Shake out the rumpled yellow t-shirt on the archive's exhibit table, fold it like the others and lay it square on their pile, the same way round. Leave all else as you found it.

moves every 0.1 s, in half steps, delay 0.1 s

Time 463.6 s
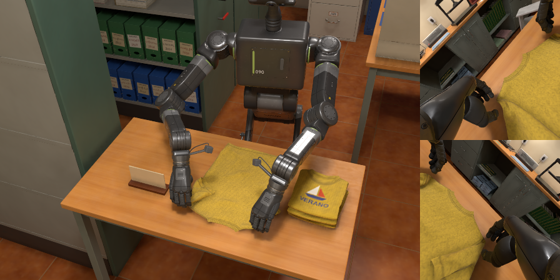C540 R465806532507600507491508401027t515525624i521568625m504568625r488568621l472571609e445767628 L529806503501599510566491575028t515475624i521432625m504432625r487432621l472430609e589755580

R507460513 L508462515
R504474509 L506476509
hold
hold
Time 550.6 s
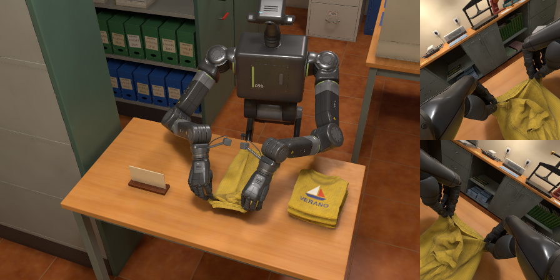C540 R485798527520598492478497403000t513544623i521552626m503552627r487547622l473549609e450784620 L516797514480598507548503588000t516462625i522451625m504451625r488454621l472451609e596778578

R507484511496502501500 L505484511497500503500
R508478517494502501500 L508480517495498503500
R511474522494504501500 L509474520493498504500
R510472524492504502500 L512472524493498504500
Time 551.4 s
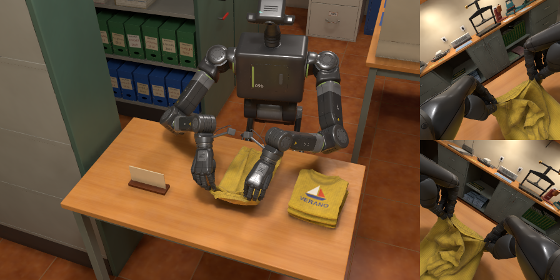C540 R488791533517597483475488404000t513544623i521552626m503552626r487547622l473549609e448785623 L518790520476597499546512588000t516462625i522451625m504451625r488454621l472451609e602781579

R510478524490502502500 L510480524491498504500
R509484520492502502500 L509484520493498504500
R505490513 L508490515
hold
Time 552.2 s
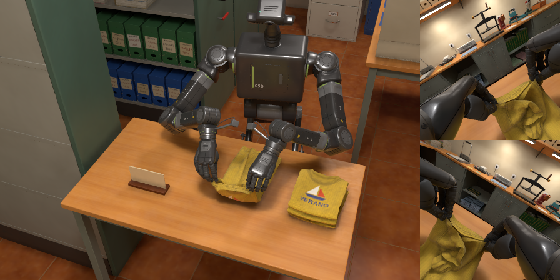C540 R490787538515596476474481406000t513544623i521552626m503552626r487547622l473549609e447786626 L521786525472596492544520587000t516462625i522451625m504451625r488454621l472451609e606784580

hold
R500498502
B494501500
B482504500
R504494507498500500500 B469507500
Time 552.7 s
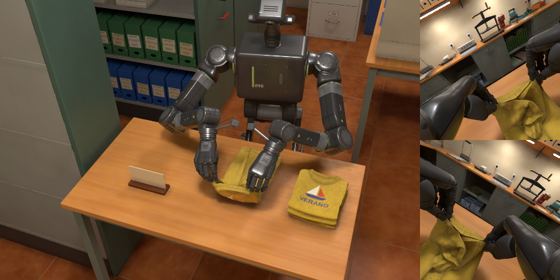C540 R490787539516596476474481405000t513544623i521552626m503552626r487547622l473549609e447786626 L521787525472596493544519588000t516462625i522451625m504451625r488454621l472451609e607784581

R507490511 B457510500
B447512500
B440513500
B438514500
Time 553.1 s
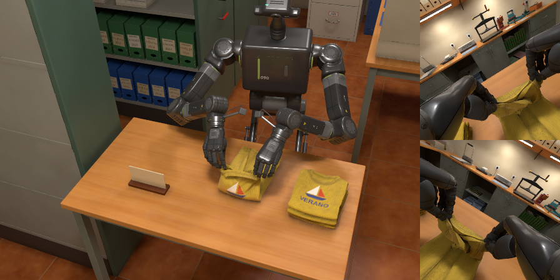C540 R500786561515596475474480406000t513544623i521552626m503552626r487547622l473549609e457787648 L531786547472596492544520587000t516462625i522451625m504451625r488454621l472451609e617784603

B439513500
B444512500
B451511500
B460509500
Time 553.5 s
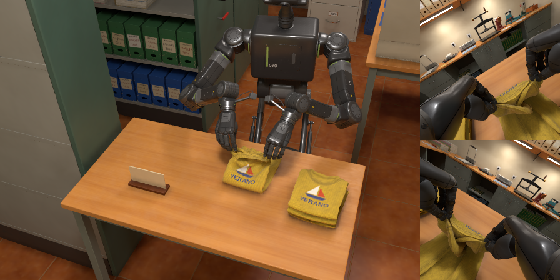C540 R511786583515596475474480406000t513544623i521552626m503552626r487547622l473549609e467787670 L541786570472596492544520587000t516462625i522451625m504451625r488454621l472451609e627784625

L500500498 B472506500
B486503500
L497502497500500500500
hold
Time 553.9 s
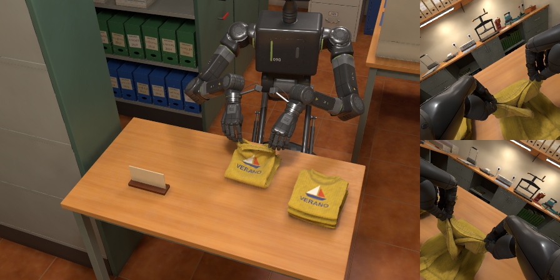C540 R514786590515596475474480406000t513544623i521552626m503552626r487547622l473549609e470787678 L545786577472596492544520587000t516462625i522451625m504451625r488454621l472451609e630784632

hold
hold
hold
R503496503 L503496503
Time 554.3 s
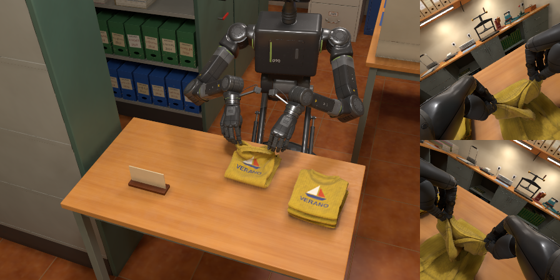C540 R514787590515596475474480406000t513544623i521552626m503552626r487547622l473549609e470787678 L544786577472596492544520587000t516462625i522451625m504451625r488454621l472451609e630784632

hold
hold
R500502502 L500502502
R501506504498500500500 L501506504498500500500
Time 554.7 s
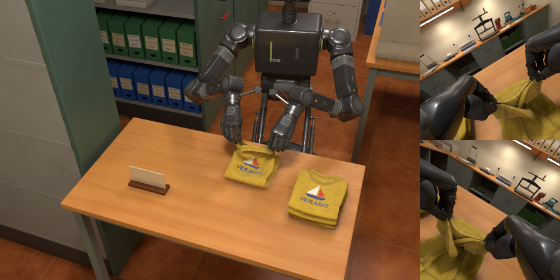C540 R514787589515596476474480406000t513544623i521552626m503552626r487547622l473549609e470787678 L544786576472596492544520587000t516462625i522451625m504451625r488454621l472451609e630784632

R501514504496502501500 L501516506497500503500
R503520505494502501500 L503522505495498503500
R503526505492502502500 L503528505495498503500
R503528505492500502500 L503530503493498504500
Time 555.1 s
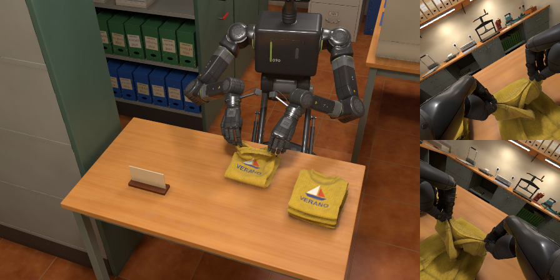C540 R514790590515595473473477406000t513544623i521552626m503552626r487547622l473549609e470789679 L544790577471595489543523587000t516462625i522451625m504451625r488454621l472451609e631787634

R504530507492502502500 L503532505493498504500
R504528509492502502500 L504530507493498504500
R507528511490502502500 L505528511493498504500
R507528513490502502500 L508528515493498504500
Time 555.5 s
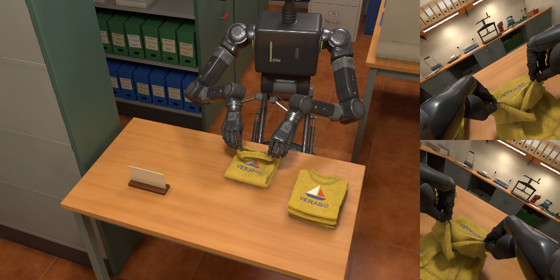C540 R514797591513593467472471408000t513544623i521552626m503552626r487547622l473549609e470794685 L545797578469594484541529586000t516462625i522451625m504451625r488454621l472451609e634793638

R508528517490502502500 L508526517491498506500
R509526518490502502500 L511526518491498506500
R511524520490502502500 L511526520491498504500
R511524522490502502500 L511524522491498504500
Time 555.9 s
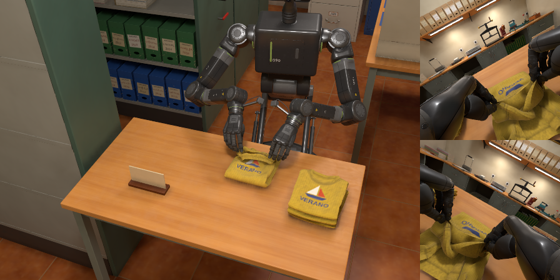C540 R515802593511592461471466410000t513544623i521552626m503552626r487547622l473549609e470797689 L546801580466592479539534585000t516462625i522451625m504451625r488454621l472451609e637798642

R511520522490502502500 L510522522493498504500
R512518524492502502500 L510518522493498504500
R509512520494502501500 L509512520495498503500
R508508515494500501500 L508508517495498503500
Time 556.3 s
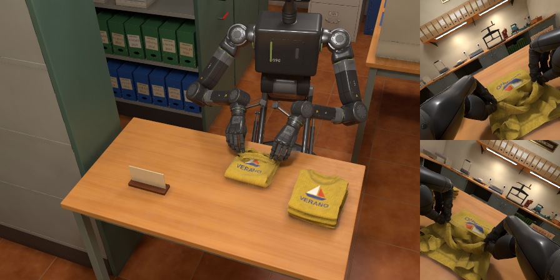C540 R518806598509589456471460413000t513544623i521552626m503551626r487547622l473549609e471802696 L548806585464589473537540584000t516462625i522451625m504451625r488454621l472451609e641804648

R504504509 L507504511
hold
L500498502
hold
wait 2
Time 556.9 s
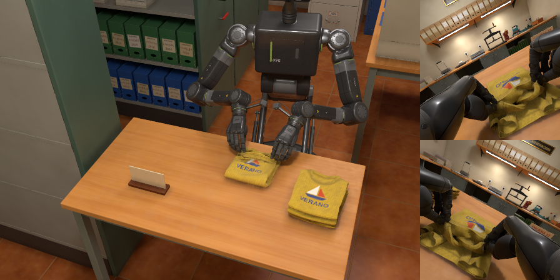C540 R518807599509588454471458414000t513544623i521552626m503551626r487547622l473549609e471803697 L548807586463589472536541583000t516462625i522451625m504451625r488454621l472451609e642805649

hold
R500498500
hold
hold
R500498502
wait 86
R504500507494502501500e499502506 L503500505495500503500
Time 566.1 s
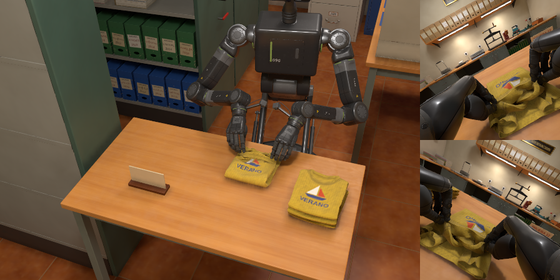C540 R518807598509588454471458414000t513544623i521552626m503552626r487547622l473549609e471803697 L548807586463589472536541583000t516462625i522451625m504451625r488454621l472451609e642805649

R505502513488504503500 L507502511489498507500
R508504517484504504500 L508504515486496510500
R508502517483504504500 L508502515483496508500
R508504517483504504500 L508504515483496508500
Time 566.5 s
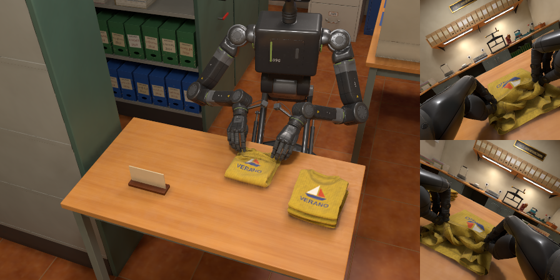C540 R519808601506584446470450419000t513543623i521552626m503551626r487547622l473549609e472806701 L549807587459584464533550580000t516462625i522451625m504451625r488454621l472451609e644809655

R508502515484504504500 L507504513485496508500
R506502509490502502500 L504502509
L501498506497500503500e505502505
Le505496497
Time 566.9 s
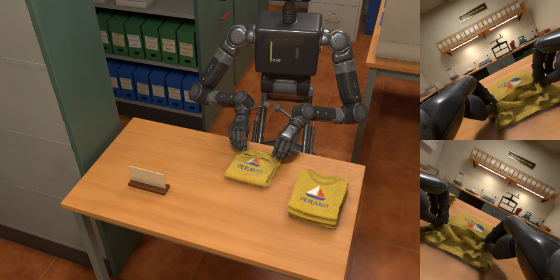C540 R520808602504580440470444423000t513543623i521552626m503551626r487547622l473549609e473808705 L550808589457580458530556577000t516462625i522451625m504451625r488454621l472451609e645811659

R500498502
hold
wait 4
R503498505 L503498505
R504498509 L504498509
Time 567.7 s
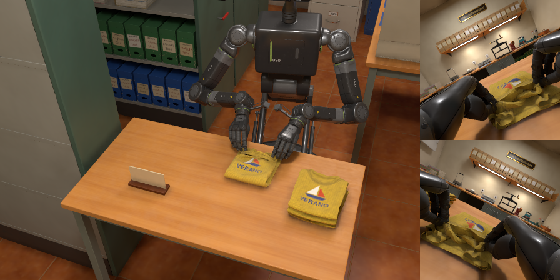C540 R520808602504580440470444423000t513543623i521552626m503551626r487547622l473549609e473808705 L550808589457580458530556577000t516462625i522451625m504451625r488454621l472451609e646811658

R507498513 L507498513
R507498513 L507498513
R507498513 L507498513
R505498511 L507498511
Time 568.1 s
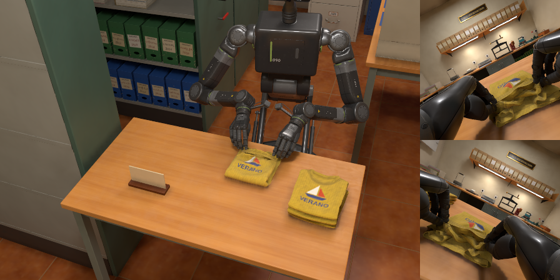C540 R521808604504580440470444423000t513543623i521552626m503551626r487547622l473549609e473809706 L551808591457580458530556577000t516462625i522451625m504451625r488454621l472451609e647812660

R504498509 L504498507
hold
L500498502
hold
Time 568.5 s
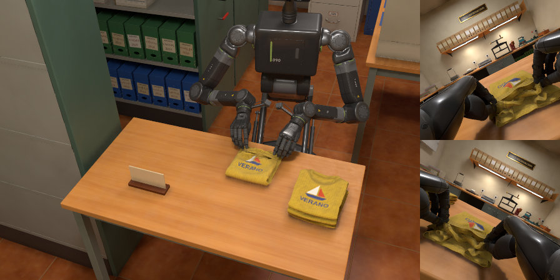C540 R521808605504580440470444423000t513543623i521552626m503551626r487547622l473549609e473809707 L552808592457580458530556577000t516462625i522451625m504451625r488454621l472451609e647812660

hold
R501498504 L503498505
R504498507 L504498509
R505498513 L506498515
R509498518 L506498517
R509498520e496500509 L509500520
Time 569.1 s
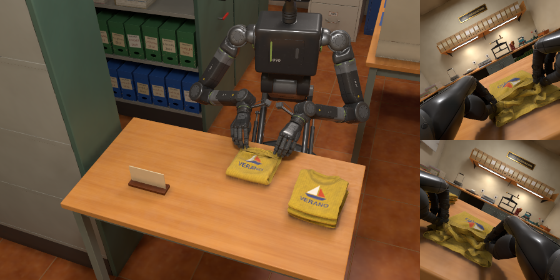C540 R522808606504580440470444423000t513543623i521552626m503551626r487547622l473549609e474809707 L552808593457580458530556577000t516462625i522451625m504451625r488454621l472451609e648812661

R510498522e496500509 L510500522
R507498521 L510500522
R508500523 L510500522
R510500522 L510500522
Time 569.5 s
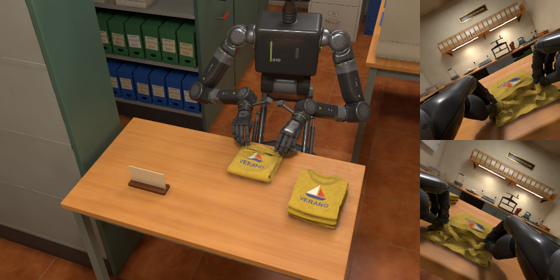C540 R523808610504580440470444423000t513543623i521552626m503551626r487547622l473549609e473809709 L554808597457580458530556577000t516462625i522451625m504451625r488454621l472451609e650813664

R510500522 L510498522
R509500520 L510498522
R509500518 L509500520
R508500515 L508500517
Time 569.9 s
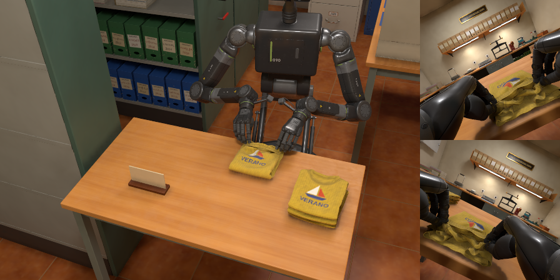C540 R525808615504580440470444423000t513543623i521552626m503551626r487547622l473549609e474811712 L556808602457580458530556577000t516462625i522451625m504451625r488454621l472451609e652815667

R505498511 L505500511
hold
hold
hold
